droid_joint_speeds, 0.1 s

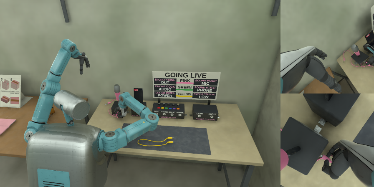R joints 103 47 -70 105 94 -85 158, 586 -129 34, 17 83 -54, -7 -53 -84, 0, tips 16 36 105, 19 58 108, 6 45 63. L joints 163 -10 -59 24 70 -115 34, 541 29 447, 0 0 -100, -100 0 0, 96, tips 15 12 123, 21 -106 124, 4 -106 125. Torso joints 86. Base. Camera -617 -588 967, 84 17 -51, 17 -98 -6

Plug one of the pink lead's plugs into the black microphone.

[0.00, -0.06, 0.00, -0.12, -0.01, -0.01, -0.06, 1.00, 0.000, 0.000, 0.000, 0.000, 0.000, 0.000, 0.000, 0.000, 0.000, 0.00, 0.00, 0.00, -0.01, 0.00, 0.00, -0.01, 0.00, 0.000, 0.000, 0.000, 0.000, 0.000, 0.000, 0.000, 0.000, 0.000, 0.000, 0.000, 0.000, 0.00]
